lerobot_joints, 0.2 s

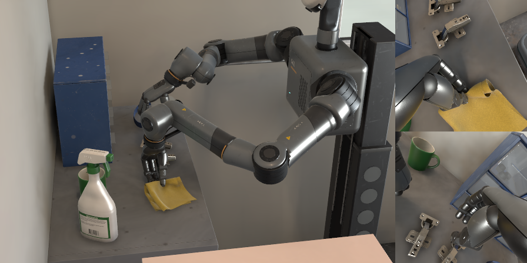R joints 58 49 -53 119 41 -89 70, 584 -60 139, 3 0 -100, 100 4 3, 26, tips 17 25 123, 25 68 124, 6 68 125, -14 68 121. L joints 54 42 -46 93 72 -91 -22, 587 139 31, -13 41 -90, -26 86 43, 0, tips 15 -38 124, 24 -52 125, 6 -52 126, -13 -48 121. Torso joints 656. Camera 739 1724 1054, -14 -87 -47, -99 16 0
{"right_j1.pos": 58.5, "right_j2.pos": 48.5, "right_j3.pos": -53.3, "right_j4.pos": 118.6, "right_j5.pos": 41.0, "right_j6.pos": -88.9, "right_j7.pos": 70.1, "right_grip.pos": 27, "right_thumb_x.pos": 16.8, "right_thumb_y.pos": 25.5, "right_thumb_z.pos": 123.4, "right_index_x.pos": 25.4, "right_index_y.pos": 68.0, "right_index_z.pos": 124.5, "right_middle_x.pos": 5.6, "right_middle_y.pos": 67.8, "right_middle_z.pos": 124.8, "right_ring_x.pos": -14.5, "right_ring_y.pos": 68.1, "right_ring_z.pos": 121.3, "left_j1.pos": 53.8, "left_j2.pos": 41.9, "left_j3.pos": -45.6, "left_j4.pos": 92.6, "left_j5.pos": 71.8, "left_j6.pos": -90.7, "left_j7.pos": -21.6, "left_grip.pos": 0, "left_thumb_x.pos": 14.7, "left_thumb_y.pos": -38.4, "left_thumb_z.pos": 123.9, "left_index_x.pos": 23.9, "left_index_y.pos": -52.0, "left_index_z.pos": 125.3, "left_middle_x.pos": 5.6, "left_middle_y.pos": -52.4, "left_middle_z.pos": 125.8, "left_ring_x.pos": -12.6, "left_ring_y.pos": -47.9, "left_ring_z.pos": 121.0, "t1.pos": 656.4}

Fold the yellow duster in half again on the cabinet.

{"right_j1.pos": 58.4, "right_j2.pos": 48.6, "right_j3.pos": -53.3, "right_j4.pos": 118.6, "right_j5.pos": 41.0, "right_j6.pos": -88.9, "right_j7.pos": 70.1, "right_grip.pos": 28, "right_thumb_x.pos": 16.9, "right_thumb_y.pos": 25.7, "right_thumb_z.pos": 123.8, "right_index_x.pos": 25.7, "right_index_y.pos": 68.8, "right_index_z.pos": 125.2, "right_middle_x.pos": 5.6, "right_middle_y.pos": 68.0, "right_middle_z.pos": 124.9, "right_ring_x.pos": -14.6, "right_ring_y.pos": 68.2, "right_ring_z.pos": 121.3, "left_j1.pos": 54.6, "left_j2.pos": 41.2, "left_j3.pos": -45.8, "left_j4.pos": 92.1, "left_j5.pos": 71.8, "left_j6.pos": -91.0, "left_j7.pos": -21.3, "left_grip.pos": 0, "left_thumb_x.pos": 17.2, "left_thumb_y.pos": -35.5, "left_thumb_z.pos": 121.9, "left_index_x.pos": 24.4, "left_index_y.pos": -60.1, "left_index_z.pos": 124.3, "left_middle_x.pos": 5.6, "left_middle_y.pos": -63.1, "left_middle_z.pos": 124.3, "left_ring_x.pos": -14.2, "left_ring_y.pos": -63.8, "left_ring_z.pos": 121.6, "t1.pos": 656.4}
